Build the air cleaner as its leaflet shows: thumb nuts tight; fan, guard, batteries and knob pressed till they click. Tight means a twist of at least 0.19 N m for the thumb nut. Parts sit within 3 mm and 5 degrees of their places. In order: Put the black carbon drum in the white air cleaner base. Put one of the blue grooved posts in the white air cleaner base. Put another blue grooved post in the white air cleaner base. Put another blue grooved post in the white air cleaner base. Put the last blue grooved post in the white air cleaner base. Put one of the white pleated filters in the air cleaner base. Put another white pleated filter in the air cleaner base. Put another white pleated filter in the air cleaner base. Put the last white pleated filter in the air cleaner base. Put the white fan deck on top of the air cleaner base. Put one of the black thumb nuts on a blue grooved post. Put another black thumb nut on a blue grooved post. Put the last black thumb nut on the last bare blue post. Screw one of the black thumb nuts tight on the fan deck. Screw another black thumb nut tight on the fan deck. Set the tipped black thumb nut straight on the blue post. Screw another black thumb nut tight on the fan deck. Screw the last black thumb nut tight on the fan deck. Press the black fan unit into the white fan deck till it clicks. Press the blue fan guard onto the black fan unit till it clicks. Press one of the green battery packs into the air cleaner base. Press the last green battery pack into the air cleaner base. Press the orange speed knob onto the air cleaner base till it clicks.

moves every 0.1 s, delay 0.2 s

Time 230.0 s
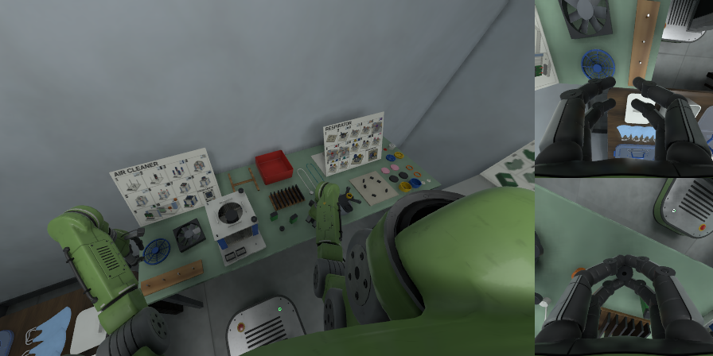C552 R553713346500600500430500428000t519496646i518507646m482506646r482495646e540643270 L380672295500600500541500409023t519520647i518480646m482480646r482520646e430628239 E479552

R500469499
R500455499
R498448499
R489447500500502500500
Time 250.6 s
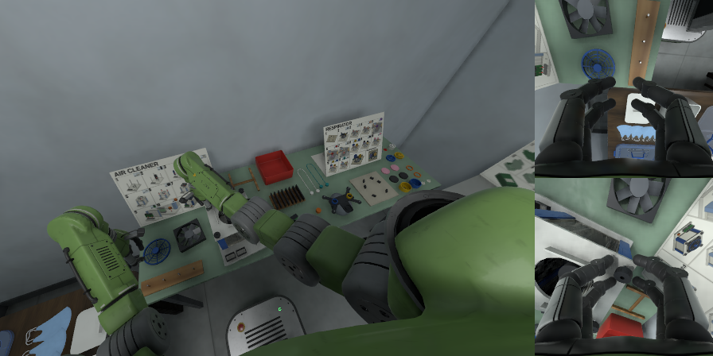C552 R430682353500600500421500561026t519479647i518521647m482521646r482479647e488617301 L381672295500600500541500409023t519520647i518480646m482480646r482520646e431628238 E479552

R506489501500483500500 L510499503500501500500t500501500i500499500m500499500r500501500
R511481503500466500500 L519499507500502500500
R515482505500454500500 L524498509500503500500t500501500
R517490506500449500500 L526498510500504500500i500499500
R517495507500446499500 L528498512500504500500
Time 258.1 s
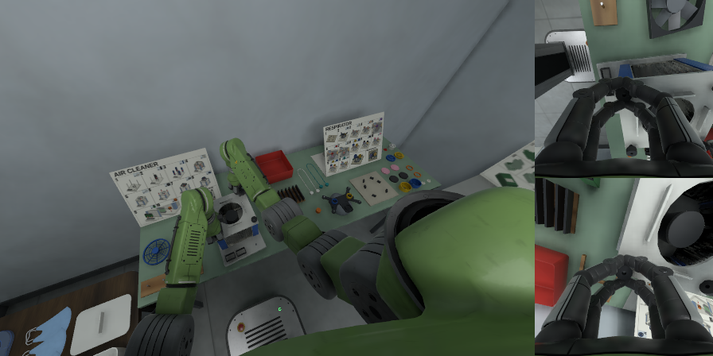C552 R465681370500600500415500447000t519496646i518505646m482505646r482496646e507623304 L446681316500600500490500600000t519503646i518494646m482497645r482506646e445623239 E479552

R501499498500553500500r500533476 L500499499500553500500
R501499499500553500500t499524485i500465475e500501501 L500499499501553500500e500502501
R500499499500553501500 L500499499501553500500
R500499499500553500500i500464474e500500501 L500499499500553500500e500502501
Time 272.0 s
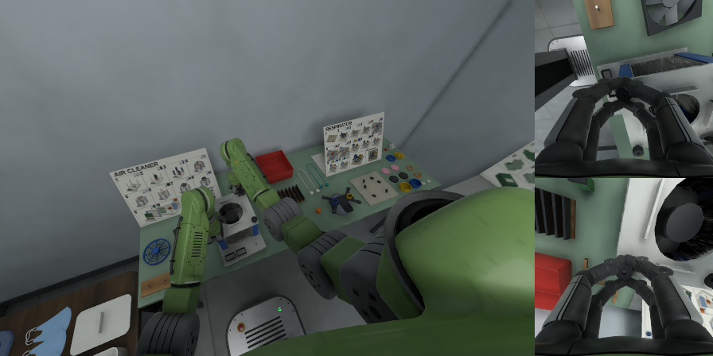C552 R465681370500600500411500454000t519497646i518506647m482507646r482498646e507623304 L446681316500600500498500600000t519502646i518493646m482497645r482504646e445631240 E479552

R501499499500551500500 L500500499500551501500
R501499499501551500500t500524485i500463474m500465476r500534475 L501500499500551501500t500478486m500533477r500464475
R500499499501551500500i500463473 L501500499500551500500i500535476
R500499500500551500500 L500499499500551500500i500534477m500532478r500464475
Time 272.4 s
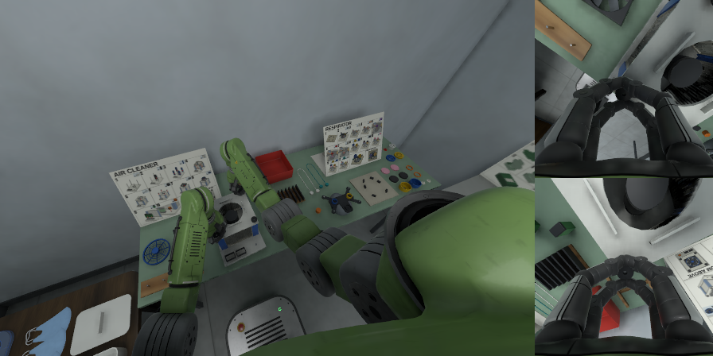C552 R465681370500600500403500525000t519498645i518504647m482506646r482499645e507625304 L445681316500600500565500576000t519501645i518494646m482497645r482505647e445628240 E479552

R500499500500551501500t499523485 L500499499500551500500t499480487i500533478m500531479r500465476e500489499
R501499499500551500500r500532477 L501500499500551500500t499481488i500532479m500530480r500466478
R502499499500548500500r500532476 L502500499500548500500t499480488i500534478m500531479r500465477
R502499499500531500500m500464475 L502499499500531500500t499479487i500535477m500530479r500466476
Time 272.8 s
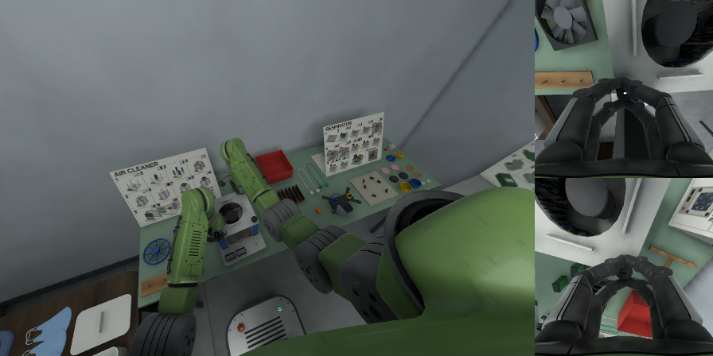C552 R465681370500600500444500583000t519498645i518506647m482508646r482499645e507626305 L446681316500600500599500513000t519501645i518492647m482497645r482505647e445624239 E479552

Lt499480487i500534478m500529480r500467477
Lt499480487i500533478m500530479r500465476
Lt499484491i500527484m500524486r500471482
R501499499500496500500t500523485m500464476r500532477 L500499499500496500500t500485491m500523486
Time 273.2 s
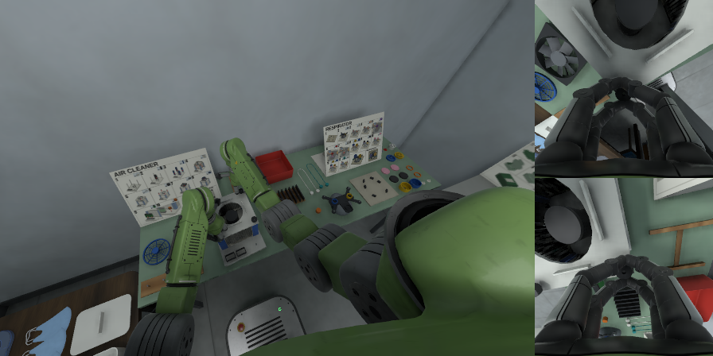C552 R465681370500600500478500598000t519498645i518507648m482508646r482499645e507626305 L446681316500600500597500477000t519500645i518493647m482498645r482506647e445623239 E479552

R501498499500477500500t500515491i500471481m500473484r500522485 L500498499500477500500t500492495i500519489m500515491r500479488
R501497499500455500500t500498498i500493493m500493495r500501496 L501497499500455500500t500506499i500503496m500498498r500497495
R501496499500443500500t499485501i500509498m500508500r500486501 L501496499501443500500t499515501i500491499m500487501r500510499
R501496499500440500500t499485502i500511500m500510501r500485502 L501496498501440500500t499514501i500489500m500486501r500511499
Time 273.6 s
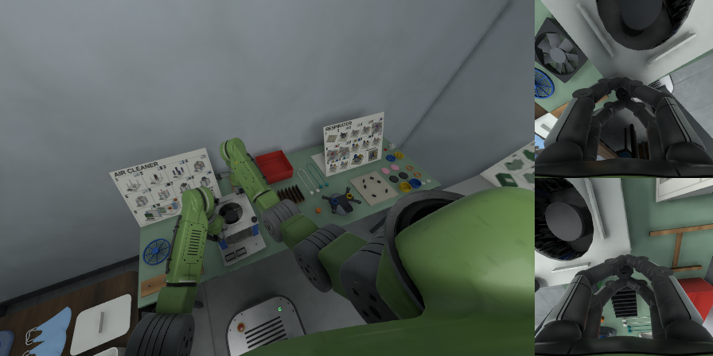C552 R465681370500600500458500591000t519498645i518507648m482508646r482498645e507626305 L446681316500600500600500498000t519503645i518492647m482496645r482507648e445624239 E479552

R501496498500439500500i500510501 L501496498500440500500r500510501
R501496498500440500500 L501496499500440500500m500495501
R501497499500440500500m500502500e500491501 L500497500500440500500
R500499500500440500500 L500499499500440500500
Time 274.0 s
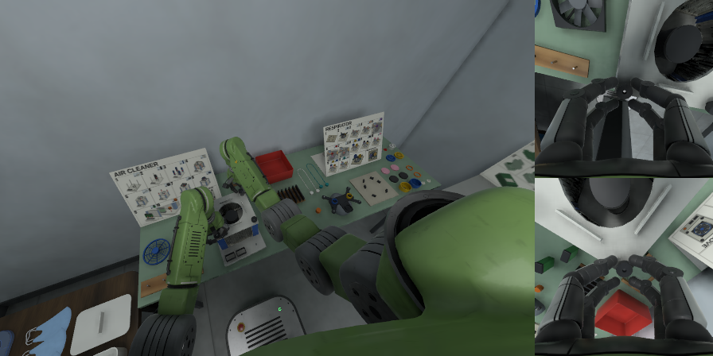C552 R465680370500600500402500518019t518483647i518517646m482517647r482483647e507624305 L446679316500600501559500581019t518518646i518482646m482483646r482517646e445628240 E479552

R500500499500440500500 L500500499500440500500
R500499499500441500500 L501500499500441500500
R501499498500441500500 L501499499500441500500
R501499499500440500500 L501500499500440499500
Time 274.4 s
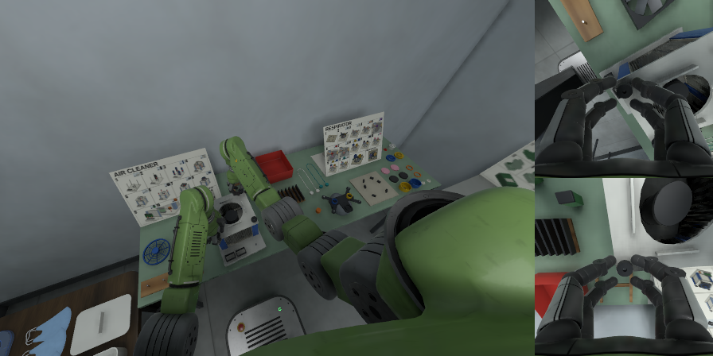C552 R465679370500600500416500446020t518482647i518518646m482518647r482482647e507621304 L446679316500600501488499599020t518518646i518482647m482482647r482518646e445631240 E479552

R501499499500440500500 L500500499500440499500
R500499499500440500500 L500500499500440500500
R500499499500440500500 L500499499500441500500
R500499498500440500500 L500499500500441500500
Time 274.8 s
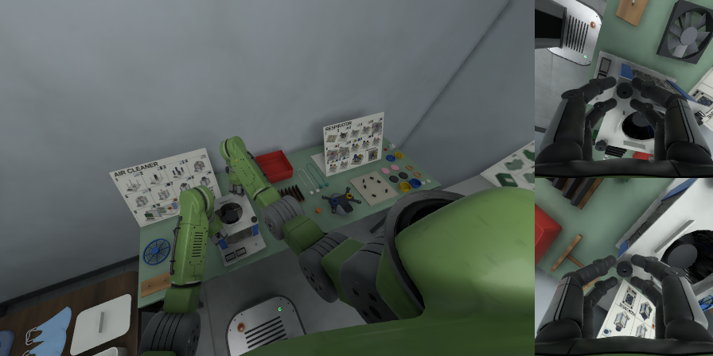C552 R465679370500600500486500401020t518482647i518518646m482518647r482482647e507619304 L445679316500600501417500556020t518518646i518482647m482482647r482518646e445635241 E479552

R501499499500441500500 L500499499500441500500
R501499499500441500500 L501500499500440500500
R501500499500440500500 L501501499500440500500
R500502499500440500500 L501502499500440499500
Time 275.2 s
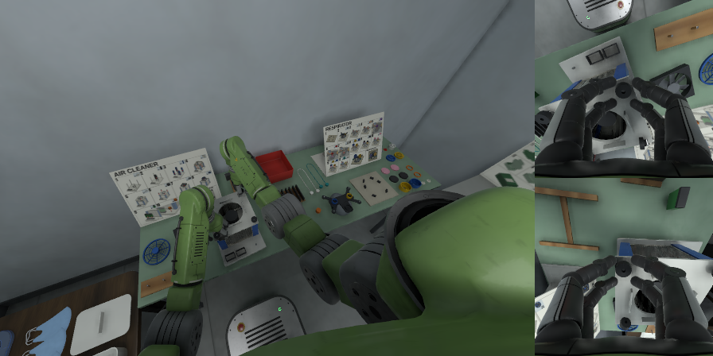C552 R465679370500600500565500424020t518482647i518518646m482518647r482482647e507617304 L445679316500600500403500475020t518518646i518482647m482482647r482518646e445639242 E479552

R500503499500440500500 L500502499500441499500
R500502498500440500500e500491501 L500502499500441500500
R501502498500440501500 L500503499500440500500
R501502499500441501500 L500503499500441500500
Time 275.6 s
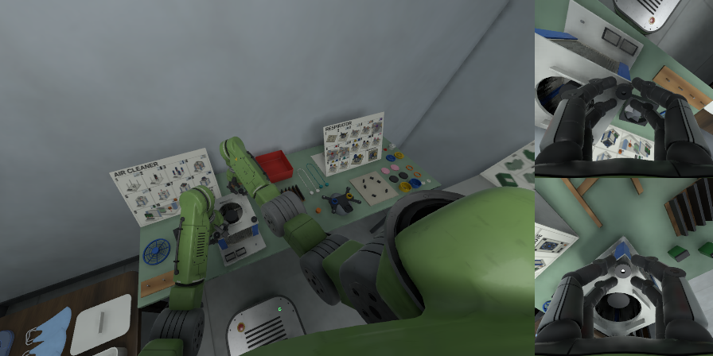C552 R465680370500600500600500500020t518482647i518518646m482518647r482482647e507614304 L446680316500600500455500410020t518518646i518482647m482482647r482518646e445642243 E479552

R501501499500445500500 L500501499500444500500
R500499499501451500500 L501500499500450500500
R500499499500466500500 L501499499500466500500
R501499499500482500500 L500499499500483500500
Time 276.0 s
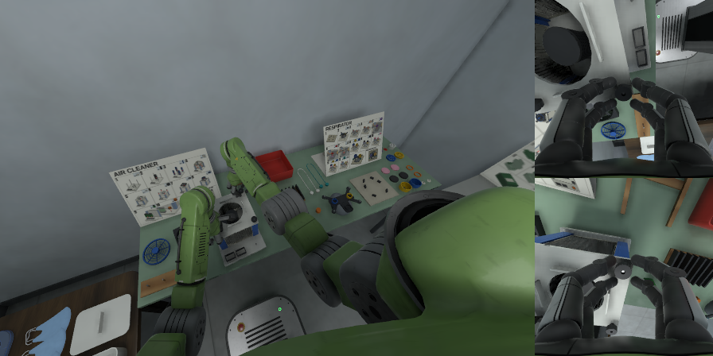C552 R465681370500600500563500578020t518482647i518518646m482518647r482482647e507611304 L446681316500600500543500410020t518518646i518482647m482482647r482518646e445645244 E479552

R501500499500493500500 L500499499501493500500
hold
hold
R500499499500500500500
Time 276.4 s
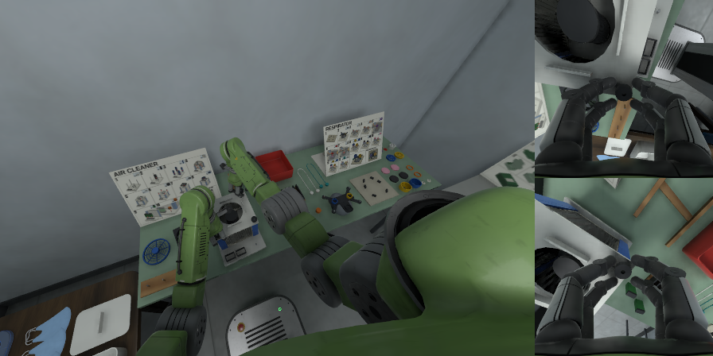C552 R465681370500600500549500587020t518482647i518518646m482518647r482482647e507610304 L446681316500600500557500418020t518518646i518482647m482482647r482518646e445645244 E479552

hold
hold
R501499498500501500500t500505500i500496500m500495500r500505500 L500500499500501500500t500496500i500505500m500505500r500496500
R501499498500505500500 L501500499500505500500
R501499499500522500500t500505500i500495500m500495500r500506500 L501499499500522500500t500496501i500505500m500505500r500495500e500494500
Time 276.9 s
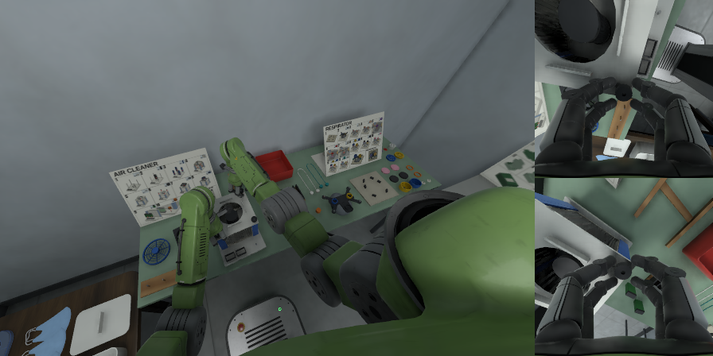C552 R465681370500600500549500587019t518482647i518518646m482518647r482482647e507610304 L446681316500600500557500418020t518518646i518482647m482482647r482518646e445645244 E479552

R501499499500540500500t500505500i500495500m500494500r500506500 L501499498500540500500t500496501i500505500m500506500r500495500
R501498499501549500500t500505500i500495500m500495500r500506500 L500499498500549500500t500495500i500505500m500505500r500495500
R501499499501551500500t500505500i500495500m500494500r500506500 L500499499500551500500t500494500i500505500m500506500r500495500
R500499499500551500500t500501500i500495500m500494500r500505500 L500499499500551500500t500494500i500505500m500506500r500495500
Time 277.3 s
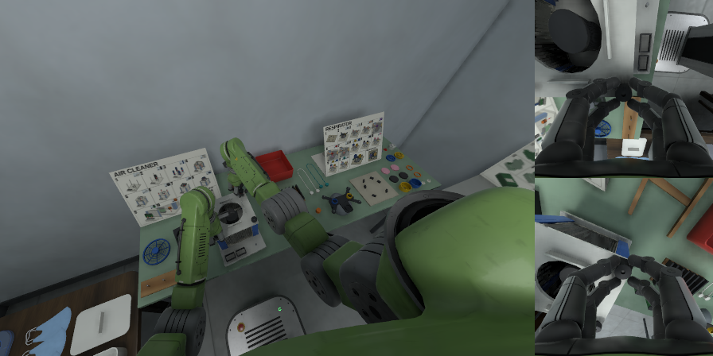C552 R465681370500600500583500555005t518490647i518511647m482510647r482491647e507613304 L446681316500600500513500401006t518511647i518489647m482490647r482511647e445643243 E479552

R501500499500551500500i500495500 L500500499500551501500t500495500i500505500r500495500
R501499499500551500500t500506498i500494498m500493497r500507497 L501500499500551501500t500496498i500505498m500506497r500495498
R501499499500551500500t500516493i500481490m500479488r500522488 L501499499500551500500t500487493i500520490m500520490r500480490
R500499499501551500500t500525486i500470479m500467477r500534477 L501499499500551500500t500478487i500532480m500532480r500468480
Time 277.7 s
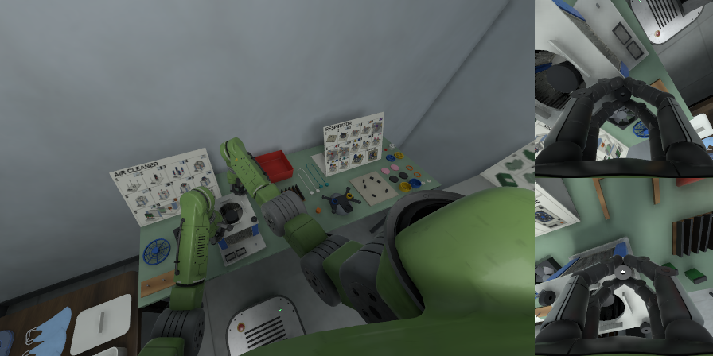C552 R465681370500600500599500486000t518492647i518506646m482506647r482494647e507615304 L446681316499600500443500418000t518506647i518492647m482494647r482507647e445641242 E479552

R500499499501551500500t500526484i500466476m500464474r500537474 L501499499500551500500t500474484i500537475m500537474r500463475
R501499499500551500500m500464474r500536474 L501499499500551500500m500533475r500467476
R501499500500551500500i500467477 L501500499500551500500i500536475
R501499500500551500500 L501500499500551500500
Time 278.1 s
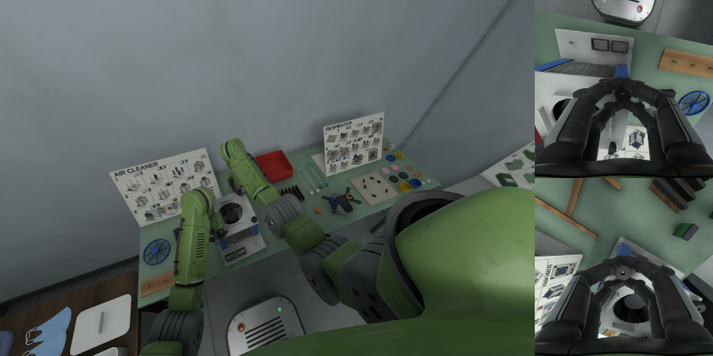C552 R465682370500600500571500430000t518495646i518505645m482505646r482496646e507618304 L446681316500600500405500468000t518504646i518494646m482498646r482505646e445639242 E479552

R501498500501551500500 L501499498500551500500
R501499500500551500500 L501499499500551500500
R501499500500552500500 L501500499500551501500r500464475
R502499500500551500500 L501500499500551501500e500490498
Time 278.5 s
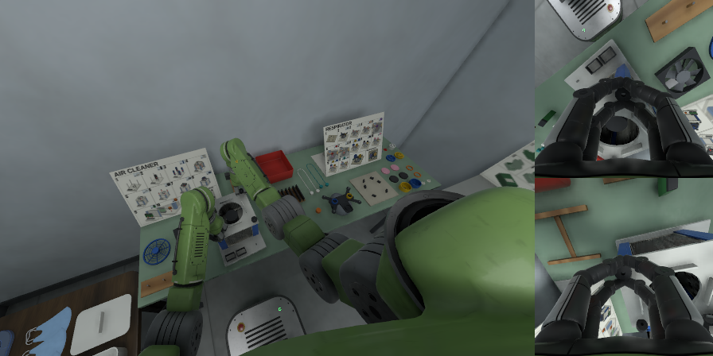C552 R465682369500600500506500400000t518495646i518505645m482505646r482496646e507620304 L446681316500600500408500539000t518503646i518494646m482497646r482506646e445636241 E479552

R502499499501551500500 L501500498500551500500
R502499499500551500500 L501499498500551500500
R502499499500551500500 L500499499500551500500
R502499499500551500500 L500499499500551500500
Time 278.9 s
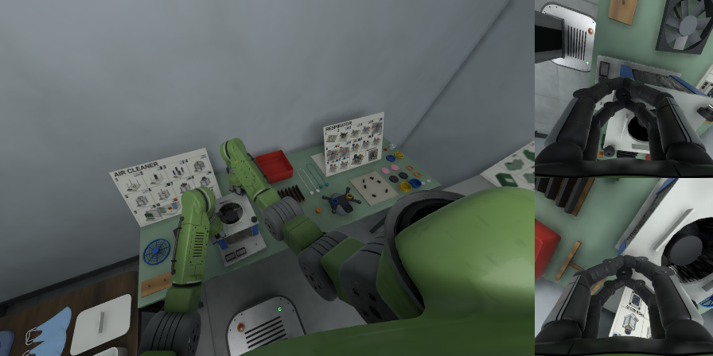C552 R465681370500600500438500422000t518495646i518505645m482505646r482496646e507622304 L446681316500600500458500591000t518503646i518494646m482497646r482506646e445633240 E479552

R501499499500551500500 L501499498501551500500
R501499499500552500500 L501499498501551500500
R500499499500551500500 L500500499500551500500
R500499499500551500500 L500499500500551500500
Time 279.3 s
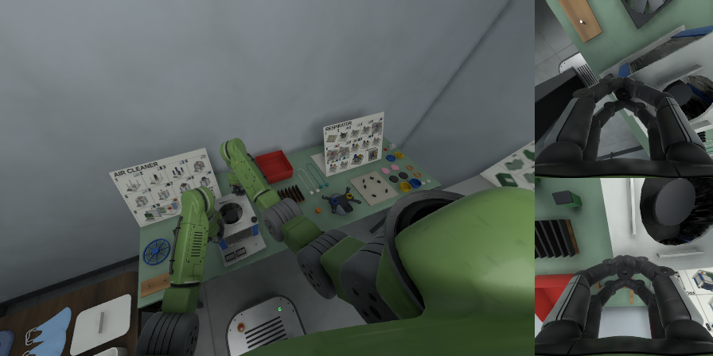C552 R465681370500600500401500483000t518495646i518505645m482504646r482497645e507624304 L446681316500600500529500596000t518503646i518494646m482497646r482506646e445630239 E479552

R501499499500551500500 L501499500500551500500
R501499499500551500500 L501499499500551500500
R501499500500551500500 L501499499500551500500
R501499500500551500500i500470479 L501499499501551500500
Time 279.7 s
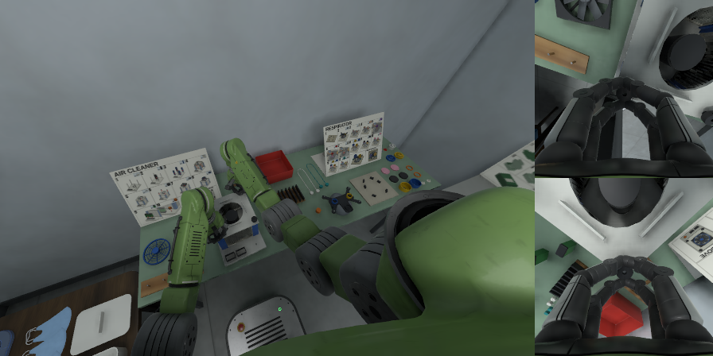C552 R465681370500600500421500561000t518496646i518502644m482506646r482497646e507625305 L446681316500600500590500544000t518503646i518494646m482497646r482506646e445627240 E479552

R502499499501548500500 L501499499501548500500
R502499499501531500500 L501499499500531500500
R502499500500513500500t500525484
R502499500500502500500 L502499498500502500500t500478486i500533478m500532478r500467478
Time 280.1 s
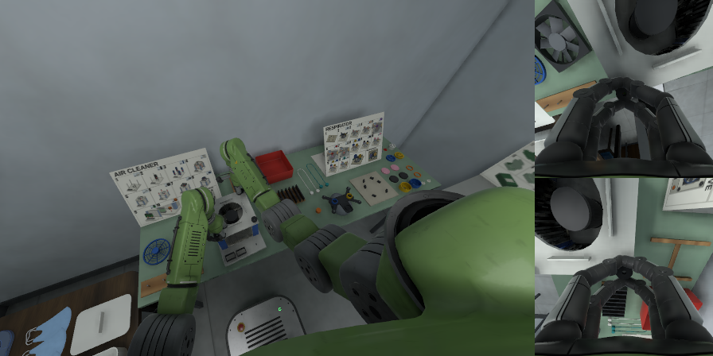C552 R465681370500600500471500596000t518495646i518502644m482506646r482497646e507626304 L446681316500600500599500483000t518503646i518494646m482497646r482506646e445625239 E479552

Lt500483490i500527484m500526484r500473484
R502500499 Lt500481490i500529483m500527483r500471483
R502499499500496500500t500525484i500472480m500464475r500534476 L501499499500496500500t500481488i500530481m500529481r500470481
R502498499500476500500t500517489i500481487m500474483r500524484 L501498499500476500500t500488493i500521488m500520488r500479488
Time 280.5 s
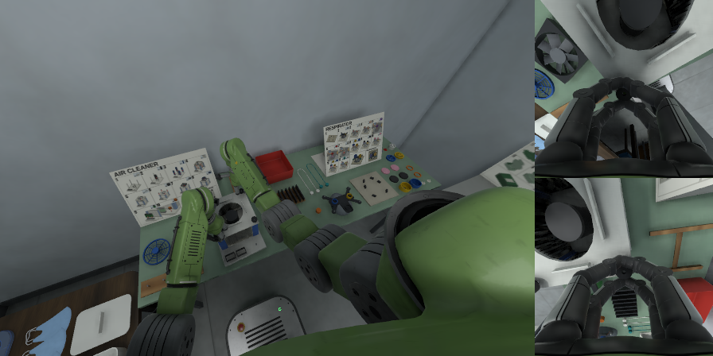C552 R465681370500600500474500596000t518495646i518501643m482506646r482497646e507626304 L446681316500600500598500481000t519504646i518494646m482497646r482506646e445625239 E479552

R502497499500454500500t500501497i500500498m500494495r500503496 L501497499500454500500t500503498i500503496m500501496r500497496
R502496499500442500500t500489500i500515503m500510500r500488500 L501496499500443500500t500513501i500490500m500487500r500510500
R502496499500440500500t500488501i500516504m500512501r500487501 L501496499500441500500t500512501i500488501m500487501r500512501
R502497499500440500500 L501496499500440500500i500489502
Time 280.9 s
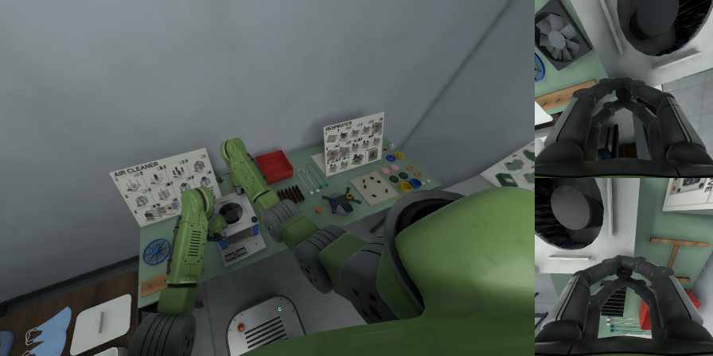C552 R465680370500600500429500570000t518491645i518505643m482507645r482493645e507625304 L446681316500600500594500534000t519509645i518493645m482493645r482508645e445627239 E479552

R500496499500440500500r500494501e500491501 L500497499500440500500r500505501
R500497499500441500500 L500498499500440500500
R500499498500441500500 L500499499500440500500m500499500
R500499499500440500500 L501499499500440500500
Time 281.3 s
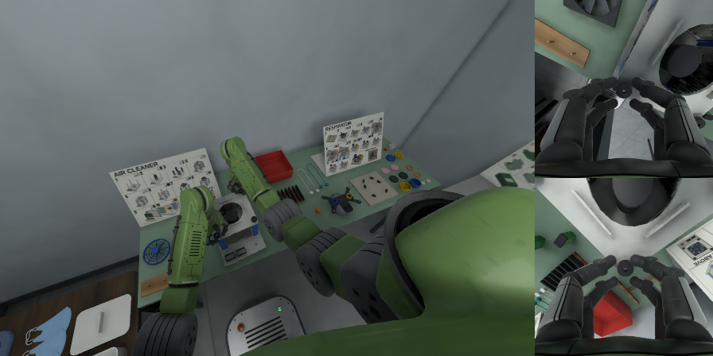C552 R465679370500600500400500493020t518482647i518518647m482517647r482483646e507623304 L445680316500600501536499593019t519518647i518482647m482483647r482518647e445630240 E479552

R500499499500440500500 L501499499500440500500
R501499499500441500500 L501500499500440500500
R501499499500441500500 L500500499500441500500
R501499499500441500500 L500499499500441500500
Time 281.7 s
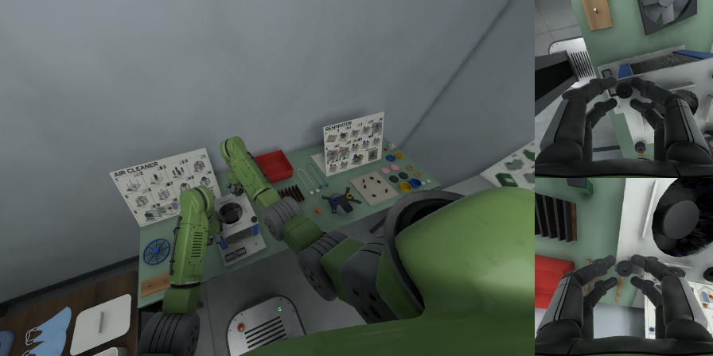C552 R465679370500600500432500427020t518482647i518518647m482518647r482482646e507621304 L446679316500600501463499593019t519518647i518482647m482482647r482518647e445634240 E479552

R500499499500441500500 L500499499500440499500
R500500499500441500500 L501500499500440499500
R500499498500441500500 L500500499500441500500
R501499498500441500500 L500499499499441500500
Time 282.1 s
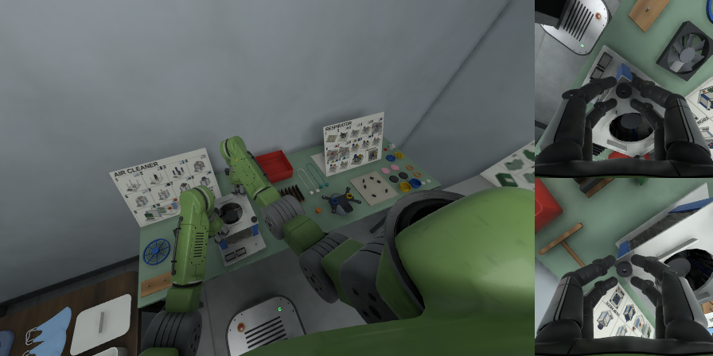C552 R465680370500600500520500402020t518482647i518518647m482518647r482482646e507619304 L446679316500600501403500522019t519518647i518482647m482482647r482518647e445637241 E479552

R501499499501440500500e500491500 L500499499500440500500
R501501499500440500500 L501501499500440500500
R500502499500441500500 L501502499500441500500
R500502499500441500500 L501502500500441499500
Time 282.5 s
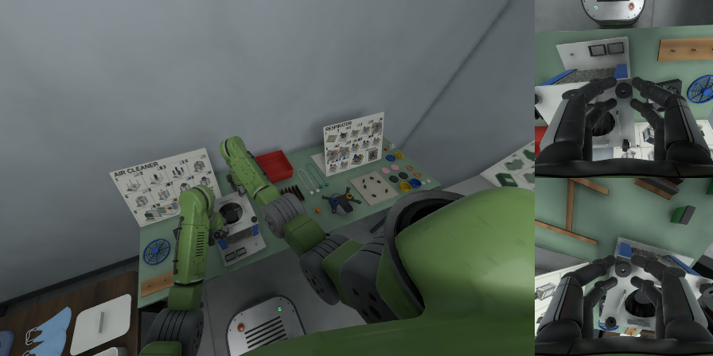C552 R465679370500600500581500442020t518482647i518518647m482518647r482482646e507615304 L446679316500600500413500450019t519518647i518482647m482482647r482518647e445640242 E479552

R500502499500441500500 L500503499500440500500
R501502499500441500500 L500503499500440500500e500504501
R501502499500441501500 L500502499501441500500
R501501498500444501500 L500501499501444500500
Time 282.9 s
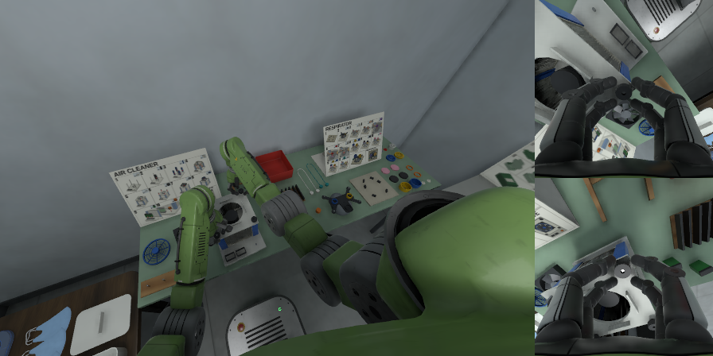C552 R465681370501600500598499522020t518482647i518518647m482518647r482482646e507613304 L446681316500600500481500402019t519518647i518482647m482482647r482518647e445643243 E479552

R501500498500451500500 L501500499500450500500
R500499499500466500500 L501499499500466500500
R500499499500482500500 L500499499500483500500
R500499499500493500500 L500500499500493500500
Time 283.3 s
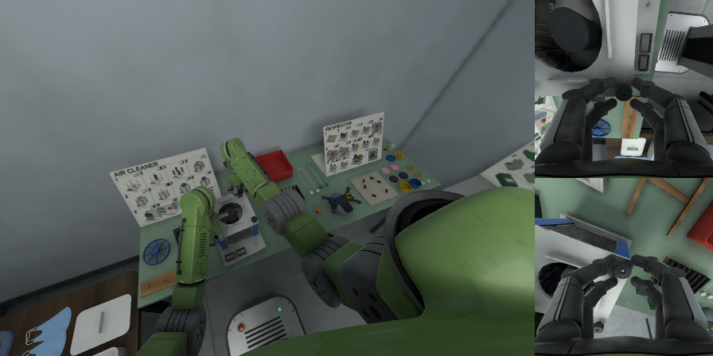C552 R465682370500600500557500582020t518482647i518518647m482518647r482482646e507611305 L446681316500600500553500415019t519518647i518482647m482482647r482518647e445645244 E479552

hold
hold
R501499499
hold
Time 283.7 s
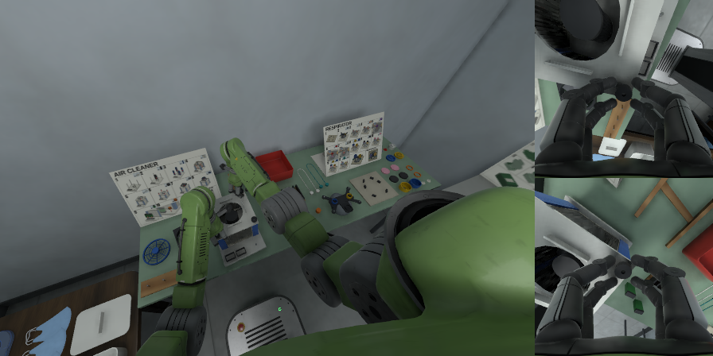C552 R465681370500600500548500588020t518482647i518518647m482518647r482482646e507611304 L446682316500600500561500421019t519518647i518482647m482482647r482518647e445645244 E479552

hold
R501499499500501500500t500503500i500497500m500497500r500502500 L500499499500501500500t500497500i500503500m500503500r500497500
R501499499500505500500t500505500i500495500m500495500r500505500 L500499499500505500500t500495500i500505500m500505500r500495500
R501499499500522500500t500505500i500494500m500495500 L500499499500522500500t500495500i500505500m500505500r500495500
R500499499500540500500t500505500i500494500m500495500r500505500 L501500499500540500500t500495500i500505500m500505500r500495500
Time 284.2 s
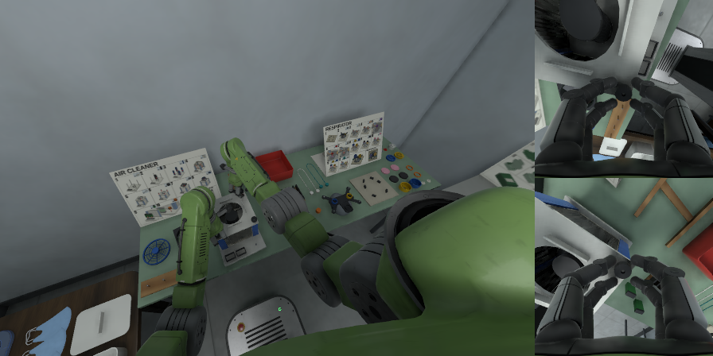C552 R465681370500600500553500585013t518486647i518515647m482515647r482485647e507611305 L446681316500600500556500417012t519514647i518485647m482485647r482515647e445645244 E479552

R500499499501549500500t500505500i500494500m500495500r500505500 L501499499500549500500t500495500i500505500m500505500r500495500e500492498
R501499499501550500500t500505500i500494500m500495500r500505500 L501499499500551500500t500495500i500505500m500505500r500494500
R501499498500551500500t500505500i500494500m500494500r500505500 L500499498500551500500t500495500i500505500m500506500r500494500
R501499498500551500500t500505500m500494500r500505500 L500499499501551500500t500496500i500506500m500506500r500495500
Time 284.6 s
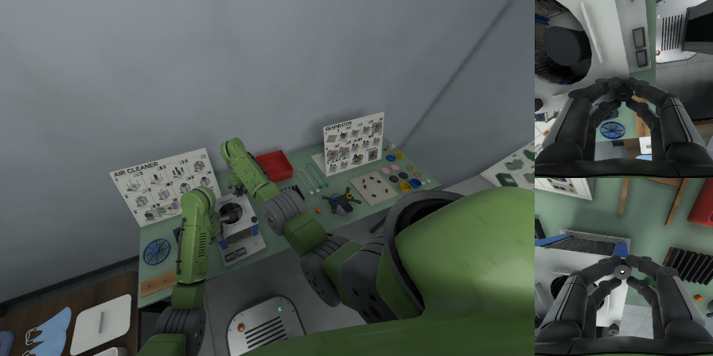C552 R465681370500600500595500532000t518491647i518508647m482509647r482491647e507613304 L446682316500600500490500400001t519508647i518491647m482491647r482508647e445642243 E479552

R500499499500551500500t500502499i500497499m500498499r500502499 L501499499500551500500t500494497i500510496m500510496r500490496
R500499499500551500500t500512494i500482491m500484492r500516492 L501500499500551500500t500485491i500523487m500522487r500477487
R501499499500552500500t500522488i500469481m500471482r500529483 L501499499500551500500t500475485i500534477m500534477r500466477
R501500499501551500500t500528483i500462473m500464474r500536475 L500499499500551500500t500474484i500536475m500536475r500463474
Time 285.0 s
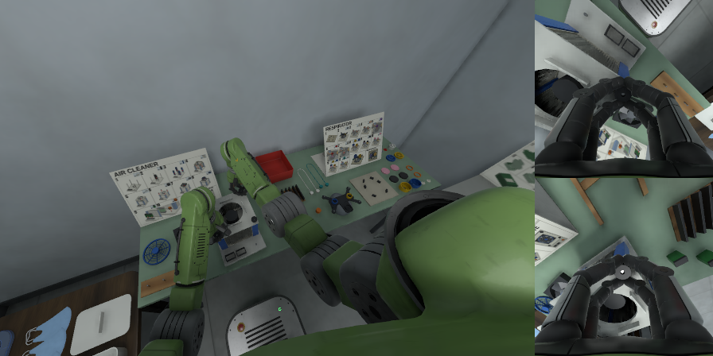C552 R465681370500600500595500469000t519493647i518505647m482506646r482494646e507616304 L446682316500600500433500426000t519505646i518494646m482495646r482506647e445640242 E479552

R501499500501551500500i500464474 L501499499500551500500m500535475
R501499500500551500500 L501499499500551500500
R501499500500551500500t500526484r500533477 L501499499500551500500
R502499500500551500500 L501499499500551500500i500536475
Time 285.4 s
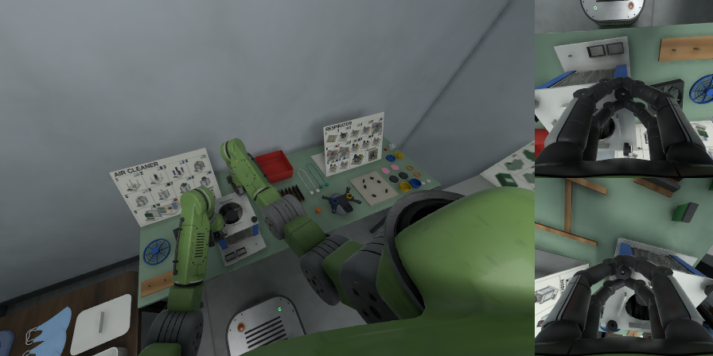C552 R465681370500600500550500413000t519495646i518504646m482505646r482496645e507619304 L446681317500600500401500490000t519504645i518494646m482496646r482506646e445638242 E479552

R502499500500551500500 L502499499500551500500
R502499500500551500500 L502500498500551501500
R502499500500551500500 L502499498501551501500
R502499500500551500500 L501499498500551500500
